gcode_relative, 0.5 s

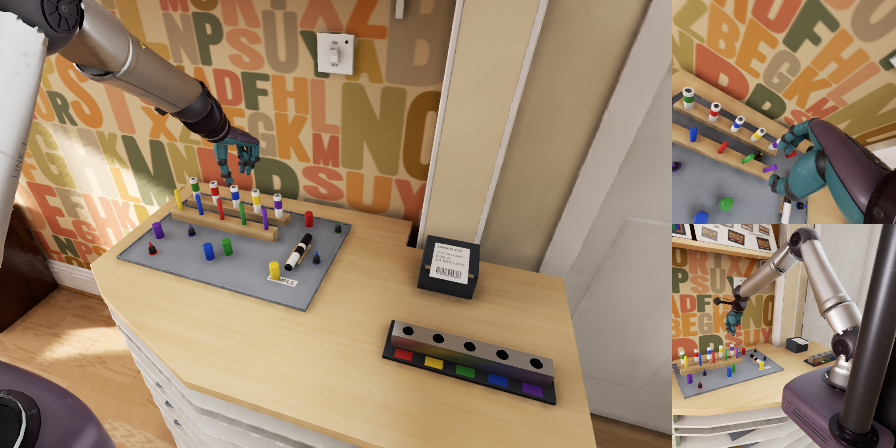R 697 70 200, -1 0 -100, 99 -13 -1, 39, tips 15 20 124, 24 73 125, 7 74 125, -10 40 66, -21 39 60. Base. Camera 18 -400 643, 76 26 -59, 32 -95 0

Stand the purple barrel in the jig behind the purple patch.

G91 G1 X69.0 Y-30.3 Z-40.7 A0.1 B0.0 C-2.7 S37.2
M100 (thumb) -0.4 -3.7 0.4
M100 (index) 0.4 1.8 -0.1
M100 (middle) 0.0 2.4 0.6
M100 (ring) 0.0 0.0 1.4
M100 (little) -0.6 0.0 0.9
